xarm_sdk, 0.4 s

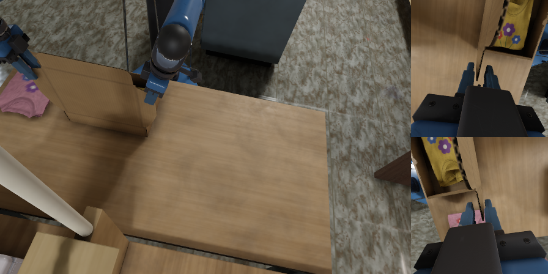R 652 -172 249, 1 30 -95, 100 -1 0, 22. L 654 172 249, 0 -29 -96, -100 0 0, 22. Base. Camera 1125 348 901, -50 0 -87, -17 98 10
right.set_servo_cartesian([651.9, -172.2, 249.3, 179.7, -17.3, 89.6])
right.set_gripper_position(198)
left.set_servo_cartesian([653.9, 172.2, 249.4, 180.0, -17.1, -90.1])
left.set_gripper_position(199)
base.move(0.0, 0.0, 0.0)

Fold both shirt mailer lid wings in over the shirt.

right.set_servo_cartesian([651.8, -167.5, 249.8, 179.7, -17.4, 89.6])
right.set_gripper_position(171)
left.set_servo_cartesian([653.8, 168.1, 249.4, 180.0, -17.2, -90.1])
left.set_gripper_position(172)
